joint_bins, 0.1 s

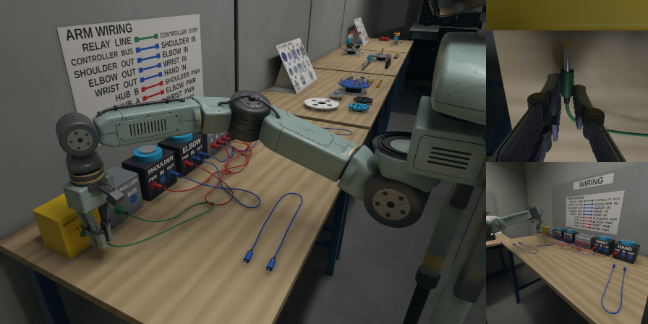R joints 7 107 -95 68 107 -91 60, 784 285 61, 0 0 -100, 0 -100 0, 13. Torso joints 617. Base. Camera 236 650 547, 42 -78 -46, -88 -47 0

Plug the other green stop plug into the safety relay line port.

128 128 128 127 127 128 127 1 128 128 128 128
